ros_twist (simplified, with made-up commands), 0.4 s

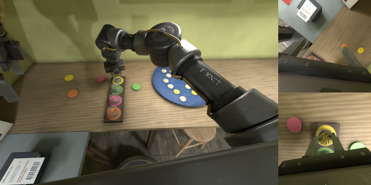R 663 57 75, 30 4 -95, 13 -99 0, 39. L 383 305 327, -11 28 -95, 93 36 0, 110. Base. Head -9 52. Camera 125 -11 544, 61 -9 -78, -15 -99 0

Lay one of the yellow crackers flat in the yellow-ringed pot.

right_twist: {linear: {x: 0.001, y: 0.000, z: 0.000}, angular: {x: 0.00, y: 0.00, z: 0.00}}
right_gripper: {position: 0.054}
left_twist: {linear: {x: 0.000, y: 0.000, z: 0.000}, angular: {x: 0.00, y: 0.00, z: 0.00}}
left_gripper: {position: 0.110}
cmd_vel: {linear: {x: 0.000, y: 0.000}, angular: {z: 0.000}}
head: {pan: 0.00, tilt: 0.00}
